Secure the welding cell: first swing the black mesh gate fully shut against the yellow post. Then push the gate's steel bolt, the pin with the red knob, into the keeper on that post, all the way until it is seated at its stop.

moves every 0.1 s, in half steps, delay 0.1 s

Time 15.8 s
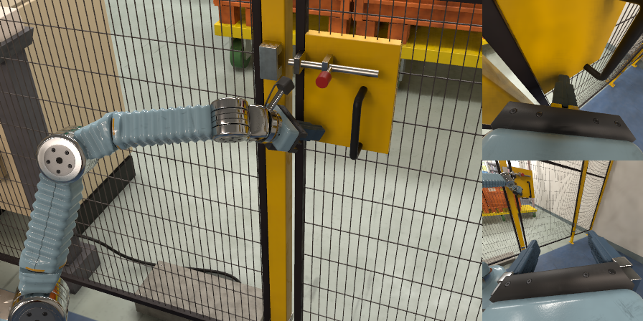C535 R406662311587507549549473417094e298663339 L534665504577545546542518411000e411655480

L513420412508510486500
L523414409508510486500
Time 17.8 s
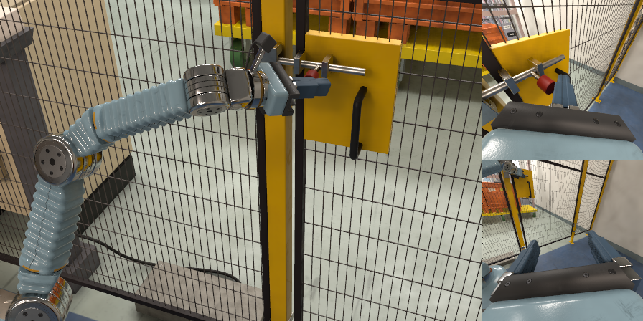C535 R406662311587507549549473417094e298663339 L533629487591521537532521408000e411654477

L459496519
L468496515
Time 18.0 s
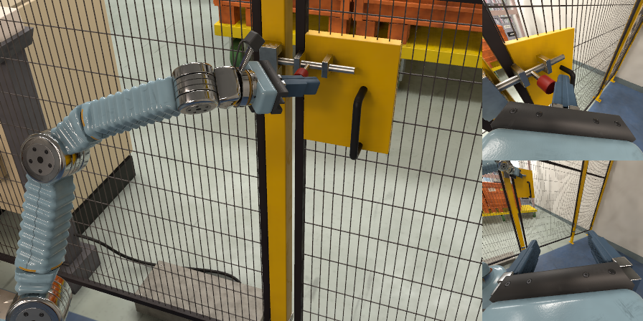C535 R406662311587507549549473417094e298663339 L528629489591521537532521408000e405652477

L474496515
L476494515
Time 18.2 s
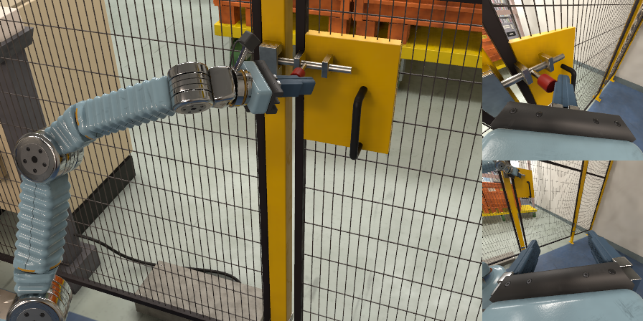C535 R406662311587507549549473417094e298663339 L527629489591521536532521407000e402652477

hold
hold
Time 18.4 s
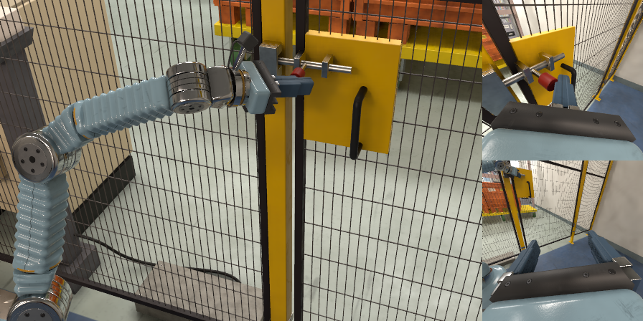C535 R406662311587507549549473417094e298663339 L526629489591522535531521407000e401651477

hold
L478494495494494504500
L467496475488492510500
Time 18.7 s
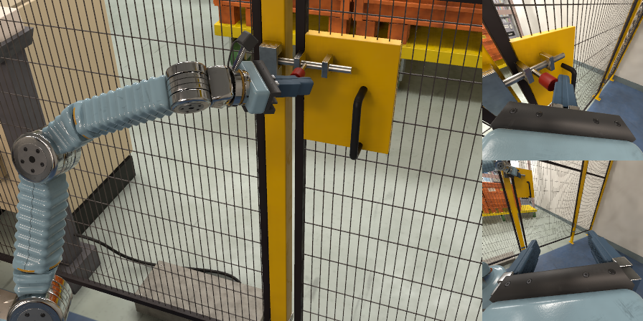C535 R406662311587507549549473417094e298663339 L526629489591522535531521407000e401651477

L448496447484490514500
L440502422483492519540
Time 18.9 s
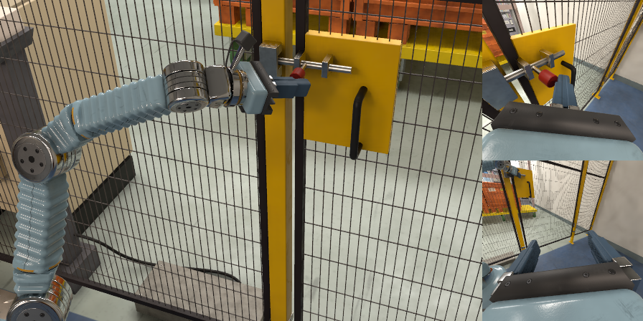C535 R406662311587507549549473417094e298663339 L523629488589526537533519407000e401651477

L427508410483492519540
L416506414484492516540
